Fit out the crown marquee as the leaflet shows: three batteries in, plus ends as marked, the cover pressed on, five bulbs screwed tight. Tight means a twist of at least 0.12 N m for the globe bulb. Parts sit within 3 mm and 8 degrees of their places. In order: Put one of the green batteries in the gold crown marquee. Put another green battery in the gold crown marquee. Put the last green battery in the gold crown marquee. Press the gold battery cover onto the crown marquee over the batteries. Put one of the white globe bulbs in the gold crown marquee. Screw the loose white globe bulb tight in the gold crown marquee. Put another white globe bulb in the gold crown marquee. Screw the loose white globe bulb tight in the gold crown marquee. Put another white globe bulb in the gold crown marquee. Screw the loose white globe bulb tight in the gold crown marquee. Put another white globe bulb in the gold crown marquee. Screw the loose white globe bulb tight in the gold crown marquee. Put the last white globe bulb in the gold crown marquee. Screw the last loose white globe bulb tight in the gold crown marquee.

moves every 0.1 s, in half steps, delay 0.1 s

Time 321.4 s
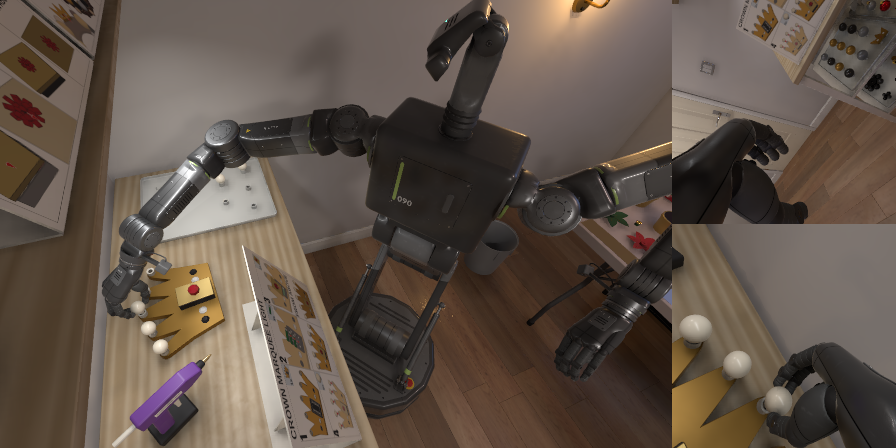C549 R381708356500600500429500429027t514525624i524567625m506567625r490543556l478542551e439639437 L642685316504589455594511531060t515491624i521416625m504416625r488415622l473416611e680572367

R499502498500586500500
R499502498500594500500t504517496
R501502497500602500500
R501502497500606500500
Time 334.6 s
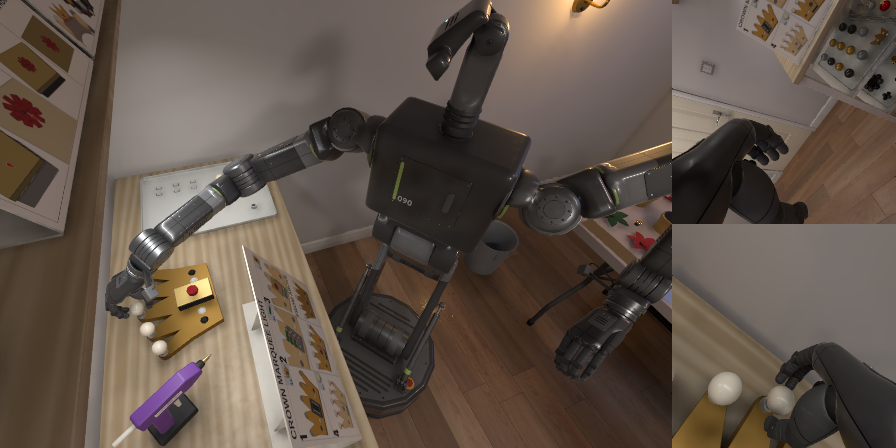C549 R381709355500600500415500447039t515520625i524574625m506574625r490539563l479539556e446655434 L642685316504589455594511531060t515491624i521416625m504416625r488415622l473416611e681572367

R496496501498418501500i500499500r500500502l500500502
R497498499498422501500
R499498498499424498500r500501501l500500501
R499498498499422498500r500501501
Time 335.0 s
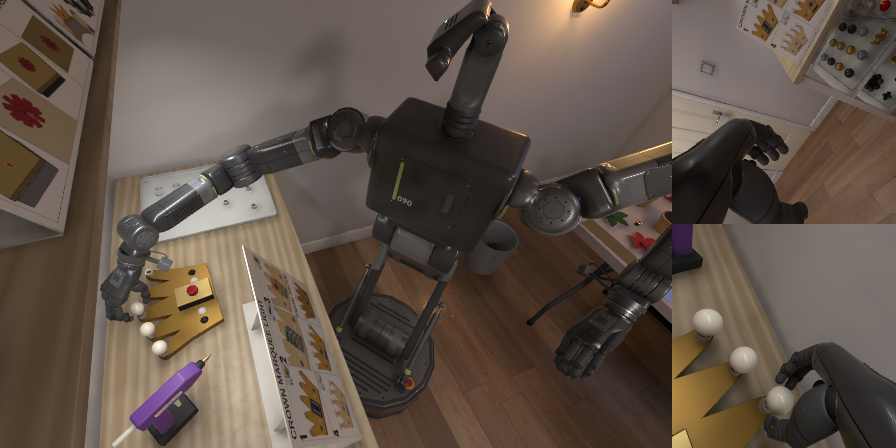C549 R381709355500600500458500409039t515520625i524573625m506574625r490539565l479539559e444652431 L642684316504589455594511531060t515491624i521416625m504416625r488415622l473416611e680572367

R499498498498438501500
R501498496498466501500
hold
hold
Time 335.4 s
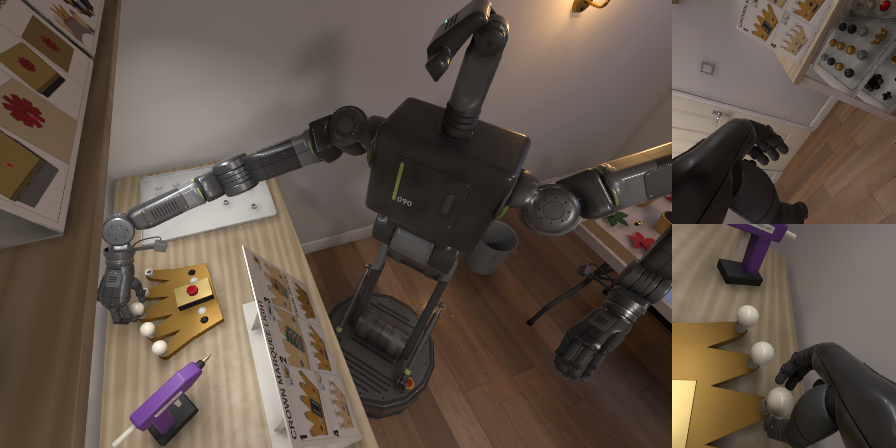C549 R382709355501600499493499400039t515520625i524573625m506574625r490540566l479539559e443651422 L642685316504589455594511531060t515491624i521416625m504416625r488415622l473416611e680572367

hold
Rt500506500i500495500m500496501
hold
R497500499t500506500i500495500m500495500
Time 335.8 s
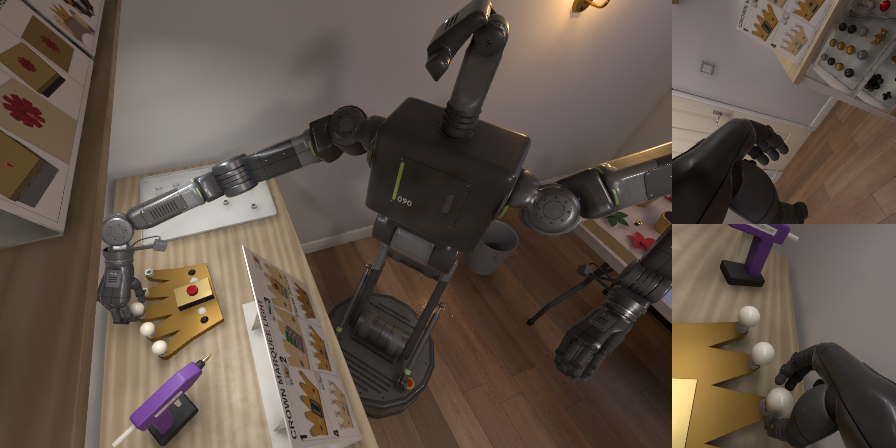C549 R382709355500600499493499400031t515523625i524569625m506570626r490540566l479539559e443651422 L642684316504589455594511531060t515491624i521416625m504416625r488415622l473416611e680572367

R497500499500502500500t500500499i500495500m500494500
Ri500499500m500494500
R497500499500506500500t500506499i500498499m500499499
R498502501503534501500t500514498i499496499m500497498r500500498l500501499
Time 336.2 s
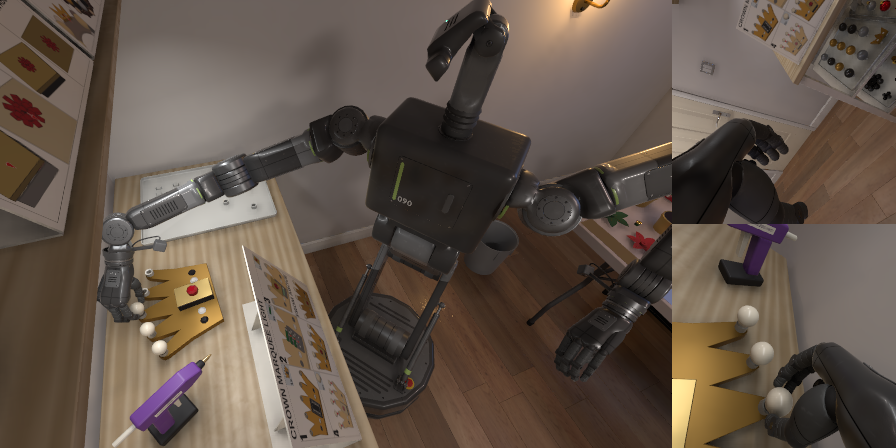C549 R381709355500600499491499400030t516522624i524567625m506567626r490540566l479539559e443651423 L642685316504589455594511531060t515491624i521416625m504416625r488415622l473416611e680572367

R500502500502564499500t501517497i499495499m500496498r500500497l501500497
R501500497500580500500i499494499m500495498l501500497e514522557
R501500496498582501500t501515496i499492498m500493497r500500497l501500497e524540532
R501500496498582501500t501516496i499491498m499492497r500500497e535558502
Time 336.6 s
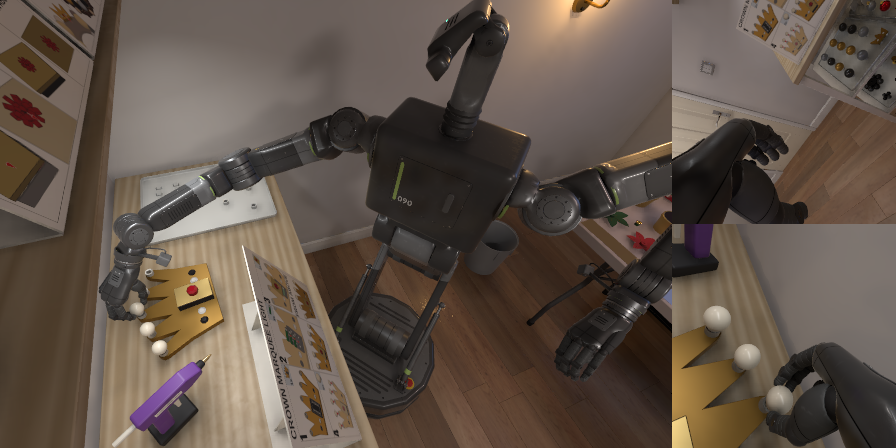C549 R381709356500600499438499422028t515526625i524567626m507568625r490540562l479539556e446656433 L642684316504589455594511531060t515491624i521416625m504416625r488415622l473416611e680572367

R499500498500588500500t502518495i499490497m499491497r500500497l500500498e534556481
R499500498500598500500t503518495r500500497l500500498
R499500498502600499500l500501498
R500500500502602499500m500492497r500501497l500501498
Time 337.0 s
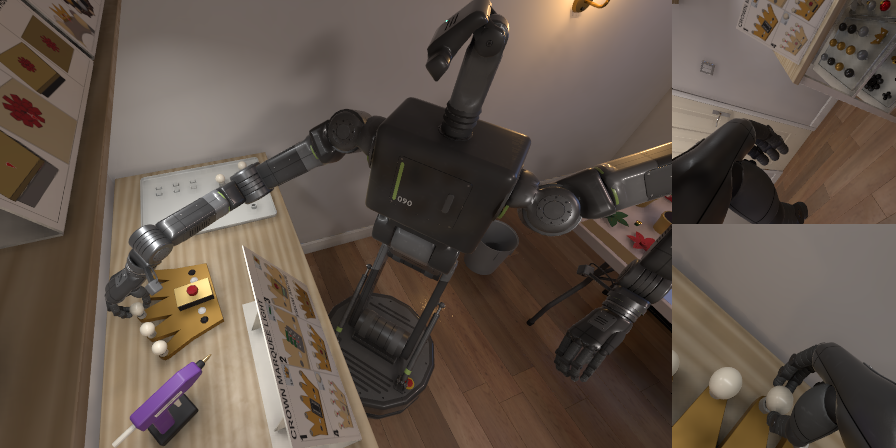C549 R381709356500600499404499470027t515526624i525567625m506568625r491540559l479540554e452665427 L642685316504589455594511531060t515491624i521416625m504416625r488415622l473416611e680572367

R500500500502604499500
R500500500502604499500
R500500500502602499500r499501499l500501499
R502500499502596499500
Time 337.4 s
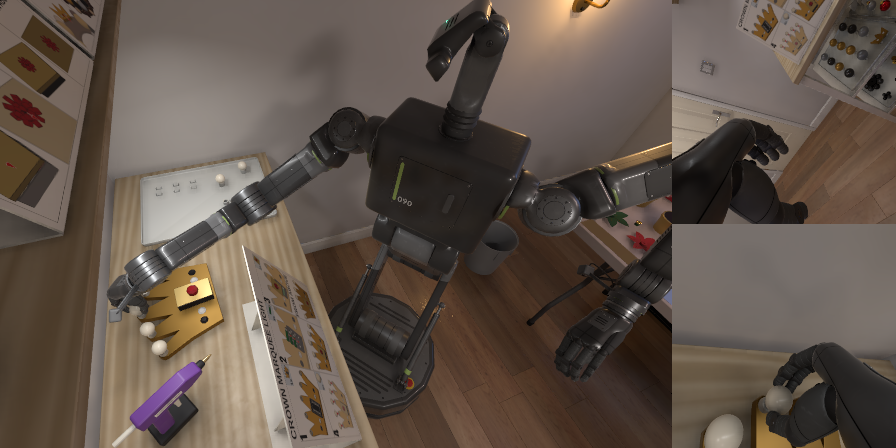C549 R381709356499600499414500550027t516526624i525567625m506568625r490541557l478541552e455666407 L642685316504589455594511531060t515491624i521416625m504416625r488415622l473416611e680572367

R502500499503562501500
R502500499503524501500r500501499l500501499
hold
hold
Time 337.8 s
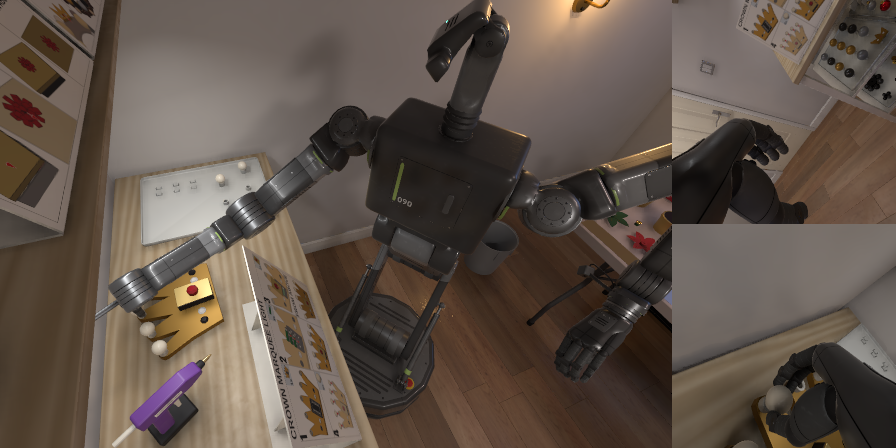C549 R381709356499600500425499566027t516526624i525567625m506568625r490542556l478542551e455662397 L642685316504589455594511531060t515491624i521416625m504416625r488415622l473416611e680572367

hold
Rt501509498i499495499m500496499
Rt499500500i500499500m500499500
Rt500499500i500501500m500501500
R500500500499492498500t500498500i500501500m500502500
R500500500499458498500t500498500i500502500m500502500
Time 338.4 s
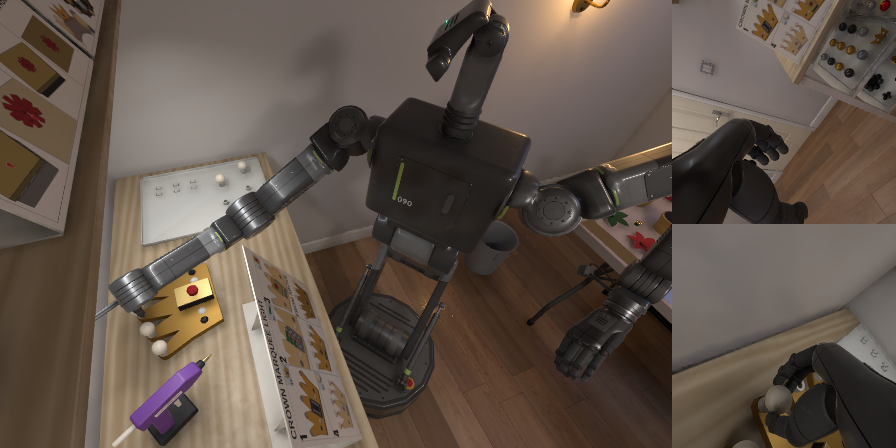C549 R381709356499600500424499565030t516524625i525569626m506569625r490542556l478542551e455662398 L642685316504589455594511531060t515491624i521416625m504416625r488415622l473416611e680572367

R500500500500422500500t500497500i500502500m500503500e492532590
R499500498500404500500t500497500i500504500m500503500
R499498498500400500500r500499502l500499501
R499498498499398498500i499502500r500499504l500498504
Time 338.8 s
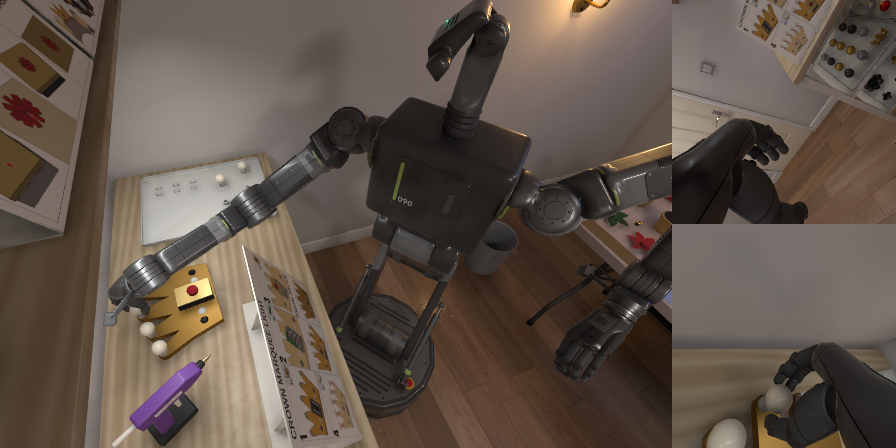C549 R381709356499600501401499517037t516521625i525573626m506573625r490542556l478542551e454667417 L642685316504589455594511531060t515491624i521416625m504416625r488415622l473416611e681572367

R499498498497396499500t499499500i499500500l501497504
R499498496497398499500r500499507l501499505
R499498496498402501500r500499505
R499498496498406501500r500499505l500500503e474462529
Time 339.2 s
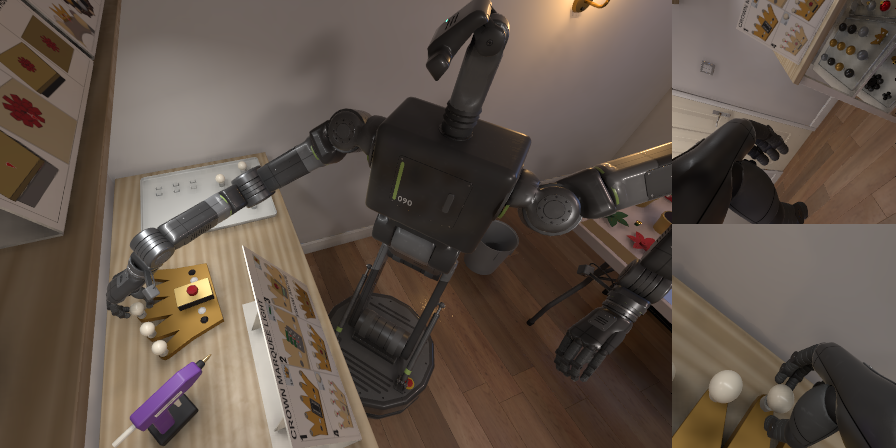C549 R382709356500600501421500439038t515520625i524573626m506573625r490540564l479540557e450663431 L642684316504589455594511531060t515491624i521416625m504416625r488415622l473416611e681572367

R497498497497412499500r500500502
R497496499497414499500l500500502
R499498498497414499500r500500501
R501500497498422501500
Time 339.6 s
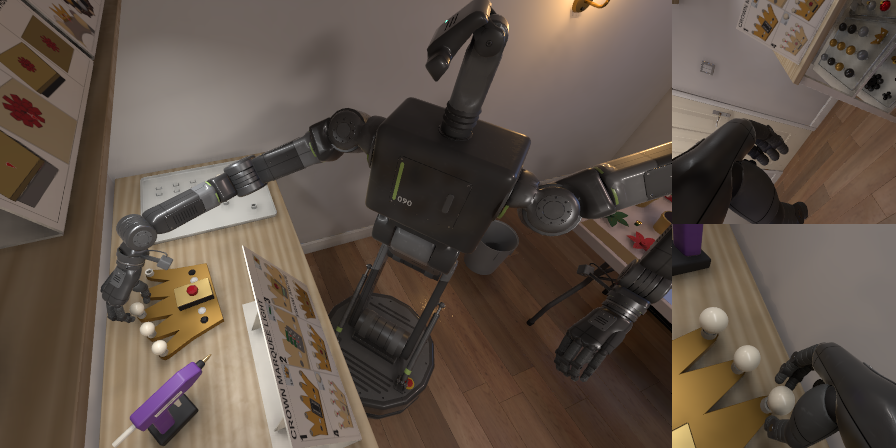C549 R382709356500600500472500404038t515520625i524573626m506573625r490540566l478539559e446657427 L642684316504589455594511531060t515491624i521416625m504416625r488415622l473416611e680572367

R501498496498452501500i499500500
hold
hold
hold
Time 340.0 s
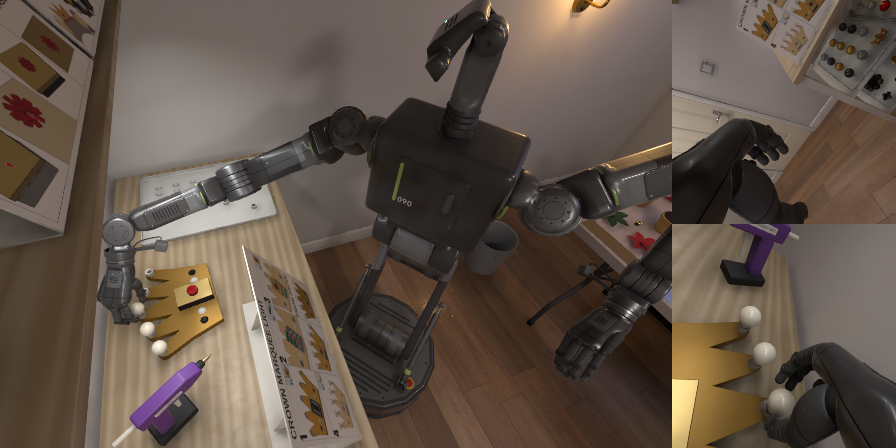C549 R382709355500600499492499400039t515520625i523573626m506573625r490540566l478540559e445654421 L642685316504589455594511531060t515491624i521416625m504416625r488415622l473416611e680572367

hold
R497498499t500504500i500496500m500496500
R495498498t500506500i500494500m500495500
R493498498i500494500m500495500
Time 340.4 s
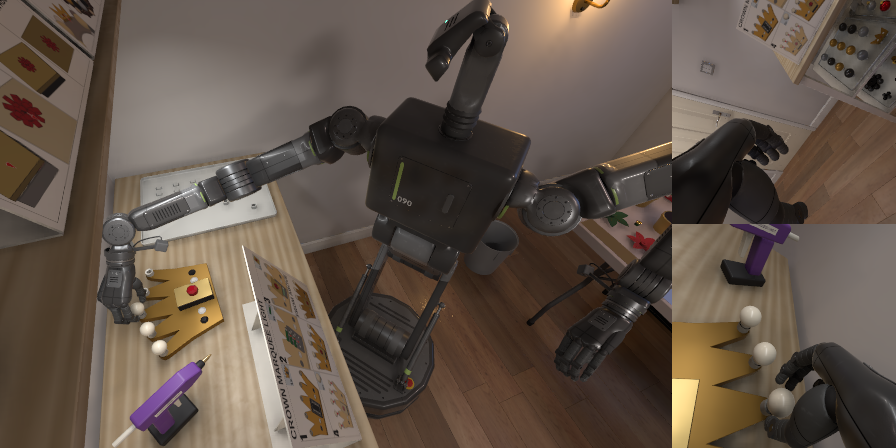C549 R382709355500600499492499400034t515522625i523571626m506571625r490540566l478540559e444654421 L642684316504589455594511531060t515491624i521416625m504416625r488415622l473416611e680572367

Rt500500499i500494500m500495500
R497500499500502500500t499500500i500497500m500495500
R497500499500508500500t499505499m500498499
R498500501502536499500t500513497i500496498m500497498r500501498l501500498
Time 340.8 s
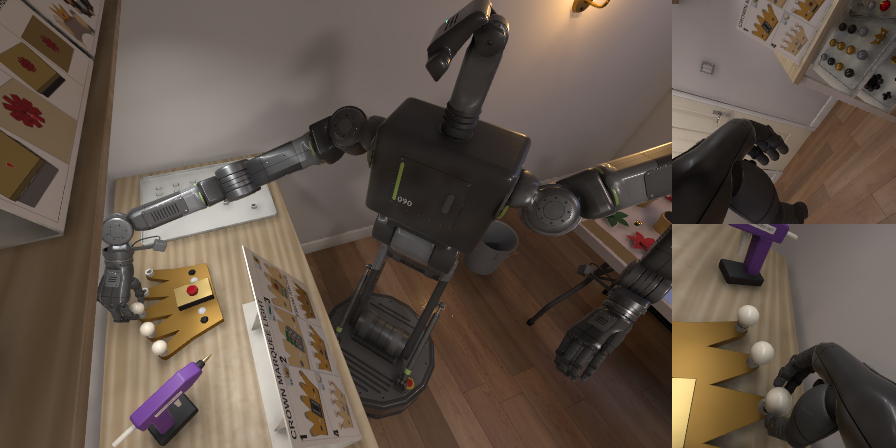C549 R381709355500600499490499401030t515522625i524567626m506567626r490540566l478540559e444654421 L642685316504589455594511531060t515491624i521416625m504416625r488415622l473416611e680572367

R500500500502570499500t501520495i499493497m500494497r500500497e526548548
R501500497500588500500t502520495i499491497m500493497r500500497l501500497e545570530
R499498498498596501500t502518496m500492497r500500497e552572502
R497498499500598500500r500500497l500500498
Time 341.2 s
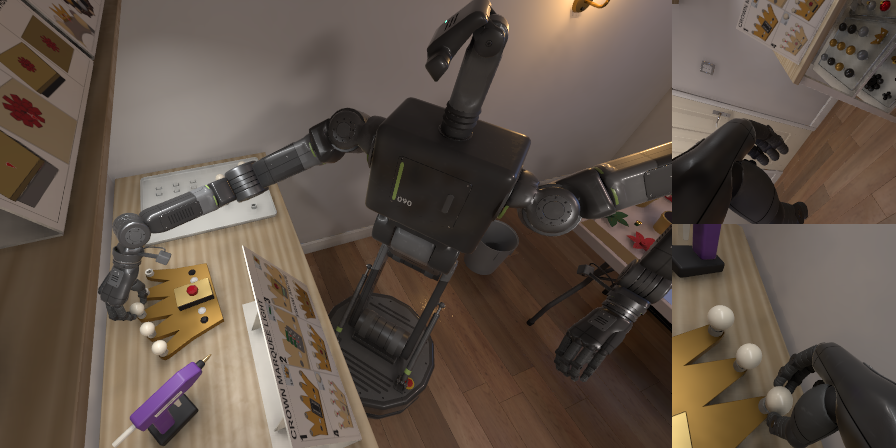C549 R381709356500600499445499416027t515525624i524567625m506567625r490540563l479540557e452666427 L642684316504589455594511531060t515491624i521416625m504416625r488415622l473416611e680572367

R499500498502602499500t503517496i498491498r500500497l500500498
R499500496503604501500r500500497l500500498
R501500496501604502500
R501500497500602500500r500501497l500501498
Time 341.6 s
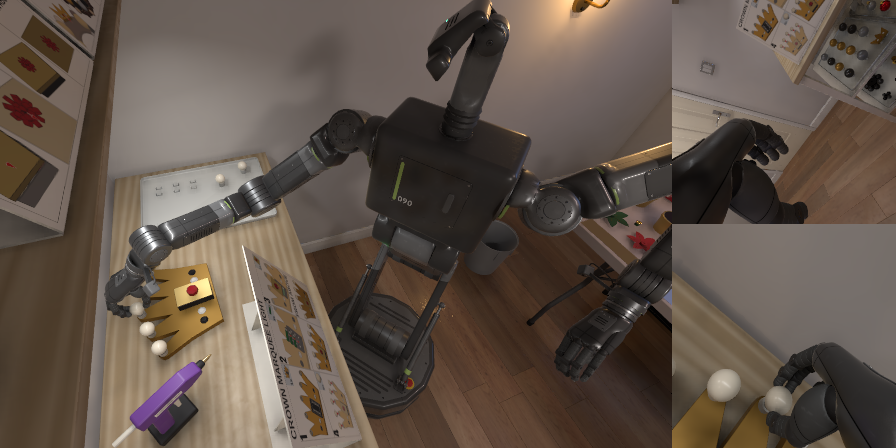C549 R381709356500600499403499475027t515525624i524567625m506567625r490540560l479540554e458672418 L642685316504589455594511531060t515491624i521416625m504416625r488415622l473416611e681572367

R499502498502602499500
R501502497504602499500
R501500497504602499500r499501499l500501498
R503500497502572499500
